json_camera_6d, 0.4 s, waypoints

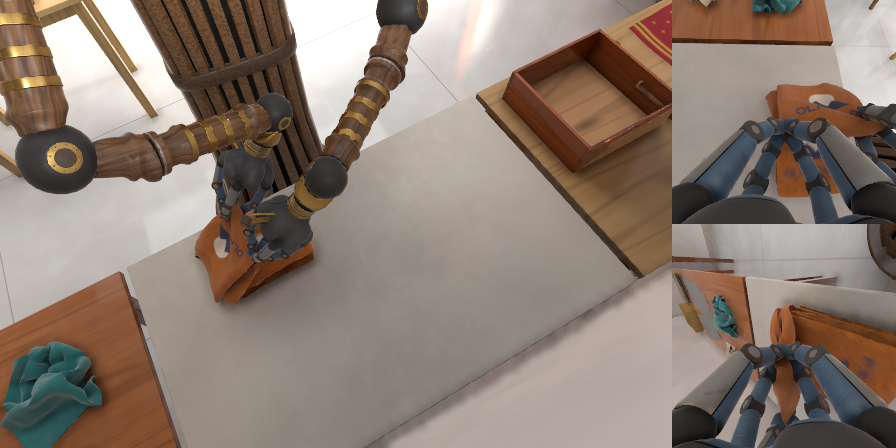R -267 -40 1078, -47 70 53, 87 45 18, 3, tips 0 -9 179, 8 1 179, 3 14 179, -16 1 181. L -178 67 1000, -57 55 61, -80 -54 -26, 2, tips 0 12 180, 8 0 179, -2 -10 180, -18 -1 178. Base. Camera 1855, -7 -42 -90
{"right": {"position": [-0.267, -0.040, 1.078], "rotation": [0.113, -0.549, 0.828, 0.874, 0.451, 0.180], "gripper": 0.003, "thumb": [0.000, -0.009, 0.179], "index": [0.008, 0.001, 0.179], "middle": [0.003, 0.014, 0.179], "ring": [-0.016, 0.001, 0.181]}, "left": {"position": [-0.178, 0.067, 1.000], "rotation": [-0.190, 0.638, -0.747, -0.801, -0.540, -0.257], "gripper": 0.002, "thumb": [0.000, 0.012, 0.180], "index": [0.008, 0.000, 0.179], "middle": [-0.002, -0.010, 0.180], "ring": [-0.018, -0.001, 0.178]}, "base": [0.000, 0.000, 0.000]}

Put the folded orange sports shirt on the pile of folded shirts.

{"right": {"position": [-0.214, -0.052, 1.118], "rotation": [0.049, -0.480, 0.876, 0.823, 0.516, 0.237], "gripper": 0.000, "thumb": [0.000, 0.016, 0.163], "index": [-0.024, 0.000, 0.153], "middle": [0.000, -0.020, 0.155], "ring": [0.023, 0.000, 0.154]}, "left": {"position": [-0.116, 0.054, 1.053], "rotation": [-0.142, 0.576, -0.805, -0.736, -0.606, -0.303], "gripper": 0.000, "thumb": [0.000, -0.003, 0.172], "index": [-0.009, 0.000, 0.168], "middle": [0.000, 0.009, 0.168], "ring": [-0.003, 0.000, 0.169]}, "base": [0.000, 0.000, 0.000]}
